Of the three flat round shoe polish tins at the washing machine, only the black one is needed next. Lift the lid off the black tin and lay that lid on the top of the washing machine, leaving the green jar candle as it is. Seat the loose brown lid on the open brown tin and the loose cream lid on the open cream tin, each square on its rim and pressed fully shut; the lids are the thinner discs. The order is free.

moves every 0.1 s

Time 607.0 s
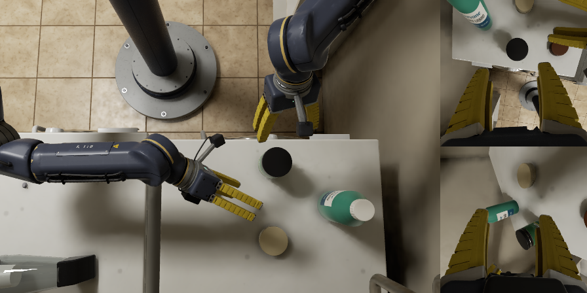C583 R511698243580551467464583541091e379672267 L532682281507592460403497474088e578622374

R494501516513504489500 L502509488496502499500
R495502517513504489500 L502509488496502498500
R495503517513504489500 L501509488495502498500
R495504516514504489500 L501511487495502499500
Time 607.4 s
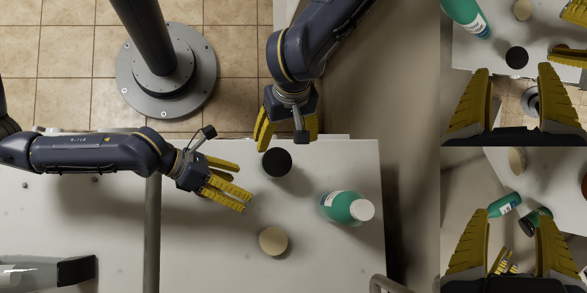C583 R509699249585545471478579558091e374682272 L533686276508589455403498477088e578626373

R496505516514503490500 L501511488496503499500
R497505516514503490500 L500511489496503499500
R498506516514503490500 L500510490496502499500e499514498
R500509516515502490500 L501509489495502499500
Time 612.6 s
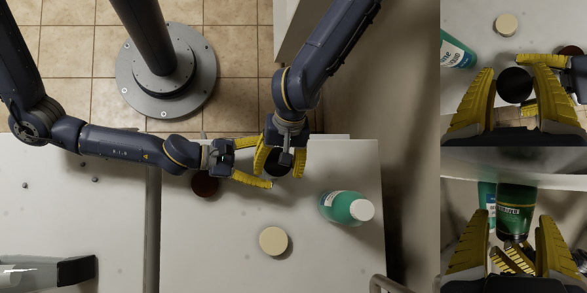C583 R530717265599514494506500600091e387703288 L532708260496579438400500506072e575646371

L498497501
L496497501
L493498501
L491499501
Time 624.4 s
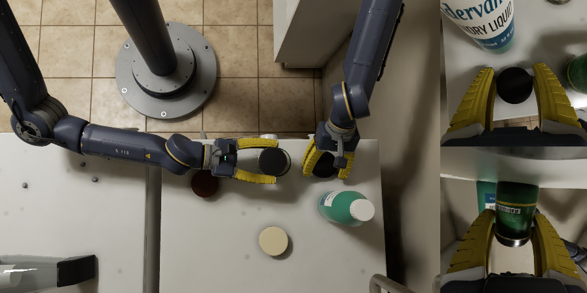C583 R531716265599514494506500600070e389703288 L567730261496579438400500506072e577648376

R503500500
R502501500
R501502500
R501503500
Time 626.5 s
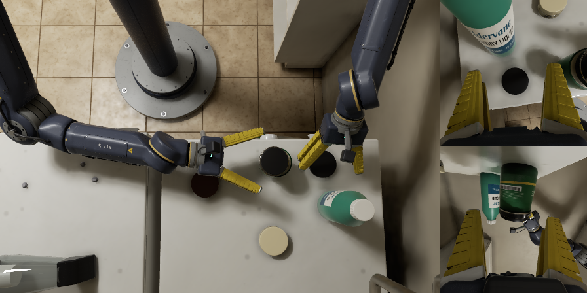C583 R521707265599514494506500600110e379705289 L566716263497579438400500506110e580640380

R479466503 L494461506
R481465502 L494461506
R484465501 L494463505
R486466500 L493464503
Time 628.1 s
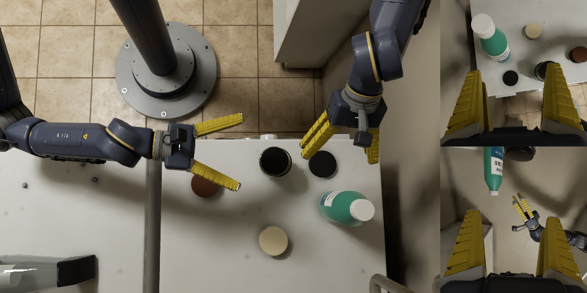C583 R508677267599514494506500600110e370699284 L560683267496579438400500506110e583621385

hold
hold
hold
hold
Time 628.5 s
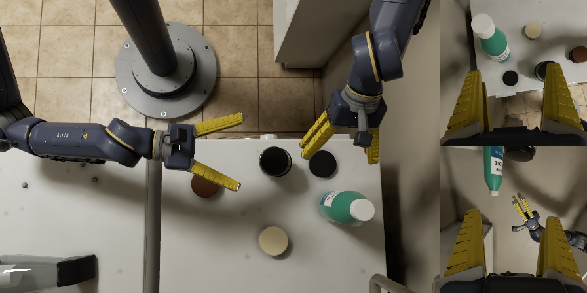C583 R508677267599514494506500600110e370699284 L560683267496579438400500506110e583621385

done
